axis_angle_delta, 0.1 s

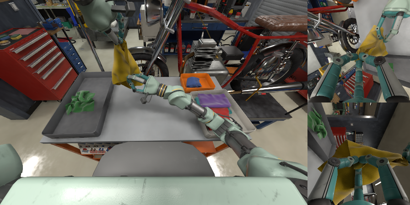R 493 117 1169, 35 93 13, 42 -29 86, 1, tips 0 -9 142, 8 4 141, -8 4 141. L 508 125 1340, 60 -15 -78, -78 -32 -54, 3, tips 0 9 147, 6 -7 146, -10 -5 147. Base. Head 0 52. Camera 101 1 1486, 61 0 -79, 0 -100 0

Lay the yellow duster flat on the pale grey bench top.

right position: 0.3 -0.3 -0.1; gripper: 0.0; thumb: 0.0 0.6 -0.2; index: -0.9 -0.5 -0.4; middle: 0.9 -0.4 -0.4
left position: 0.0 0.0 0.0; rotation: 1.00 -0.03 0.01 0.1; gripper: 0.0; thumb: 0.0 -0.4 -0.2; index: -0.3 0.5 -0.2; middle: 0.6 0.2 -0.3
head: -0.1 0.0
